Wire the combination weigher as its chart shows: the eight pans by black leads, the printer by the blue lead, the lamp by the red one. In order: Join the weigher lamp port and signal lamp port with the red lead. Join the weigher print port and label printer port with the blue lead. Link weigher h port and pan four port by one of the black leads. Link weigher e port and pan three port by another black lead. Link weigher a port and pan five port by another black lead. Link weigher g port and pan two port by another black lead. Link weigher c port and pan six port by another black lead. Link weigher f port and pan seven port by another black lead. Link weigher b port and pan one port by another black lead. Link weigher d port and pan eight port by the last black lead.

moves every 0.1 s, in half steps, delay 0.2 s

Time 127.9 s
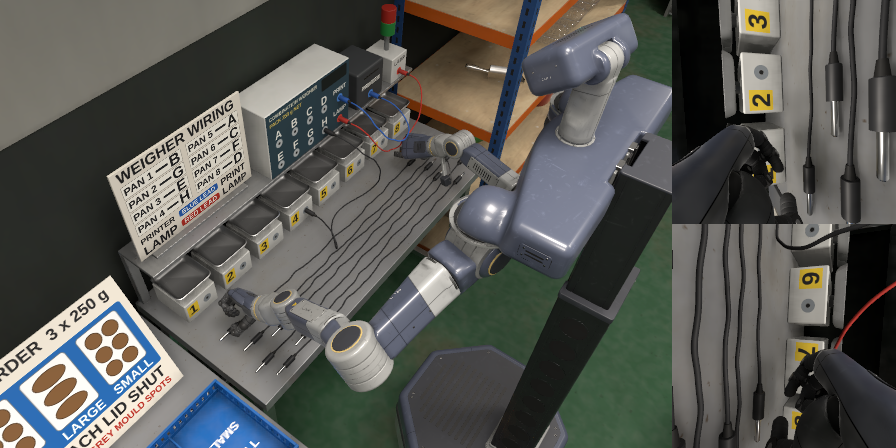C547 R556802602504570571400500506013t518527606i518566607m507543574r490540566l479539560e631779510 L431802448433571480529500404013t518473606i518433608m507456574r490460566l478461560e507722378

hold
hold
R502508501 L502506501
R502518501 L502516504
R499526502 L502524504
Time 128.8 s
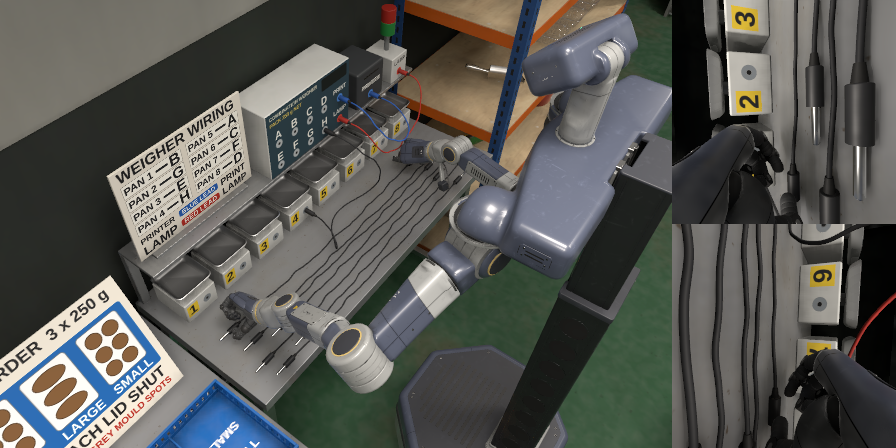C547 R555808602506571570400500508013t518527606i518566607m507543574r490540566l479539560e631779510 L431808449433571478532500405013t518473606i518433608m507456574r490460566l478461560e507727380

R485500509500528500500 L506500501500472500500t499500500i499500500m499500500r499500500l501500500
R486502508502526501500t500503499i500498499r500500499l500500499 L504500500500474500500t500497499i500503499m500500499r500500499l500500499
R490504505502522501500t500506498i500495498m500500497r500500497l501500497 L504504500500480500500t500501501i500499501m500500501r500500501l500500501
R493506503t501509497i501492497 L502506501500488500500t500498499i500503499m500500499r500499500l500500499
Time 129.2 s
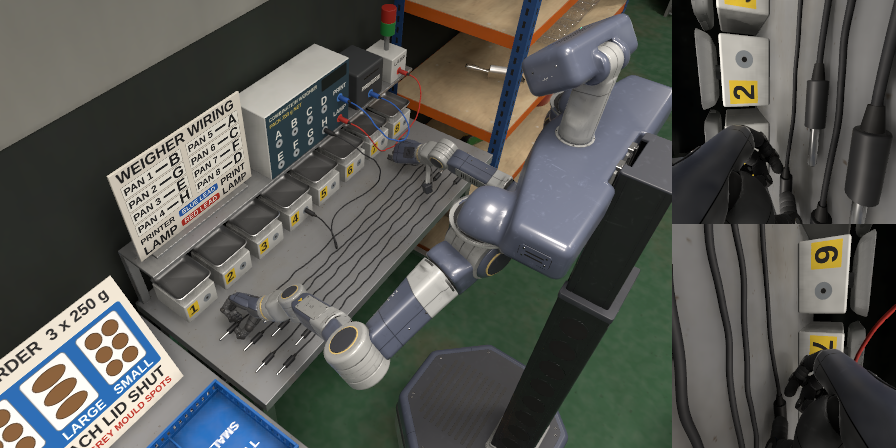C547 R552810604519571568404500527013t518527606i518566607m507543574r490540566l479539560e629778515 L432810448439571465549500413011t517472606i517434607m506456574r490460566l479461559e506731383

R499506502500504500500t500498501i500501501m499500501r500500501l500500501 L501506498t501495498i501505498m500500497r500500498l500500498
R501504498t499496502l500500502 L503506499t500500501i500500501m499500500r500500501l501500500
Rt500495503i499505503m500500502 Lm500500501r500500501l500500501
Rt500496502m500500501 Lt500503502
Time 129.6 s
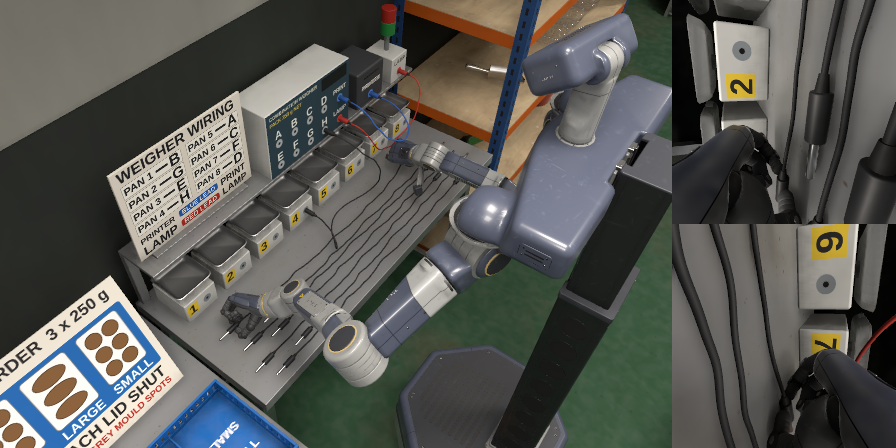C547 R551811605524570567406500535006t518532605i518562606m506543572r490540565l479539558e627778519 L432811448441571461556500417007t517469605i518437606m506456572r490460565l478461558e506733386

Rt501502501i500498501 Lt501498502i500502502m500500501
R502504501t501504501i501496501 Lt501497501i500503501
Rt501504500 Lt501496501i500504501
Rt501504500i501495500 Lt501496500i501505500
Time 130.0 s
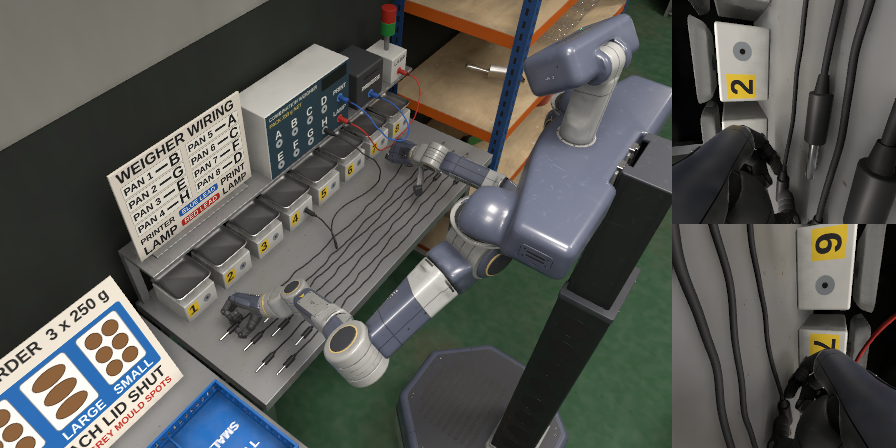C547 R551810605524570567406499535009t517530606i518564608m506543574r490540566l479539559e627778519 L432810448441571461556501417007t517469606i518438607m506457574r490460566l478461559e506733386

Ri500495500
R505498496i500495500 L504500498t501499499i500502499
R506490494t500500499i500497499 L505490496t502493496i501507496m500500498r500500497l501500498
R506476494t501508495i502491495m500500498r500501498l500501498e505498503 L507476497t502488493i502512493m500500497e494478494
